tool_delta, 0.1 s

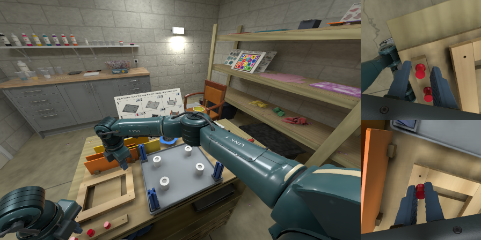R -249 454 334, 0 100 0, 81 0 -59, 13. L -320 488 106, 0 100 0, 10 1 99, 30. Base. Head -23 33. Camera 535, 0 54 84, 100 0 0

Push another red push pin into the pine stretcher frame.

R500500500500500500488 L500500502500500500500 B500500500
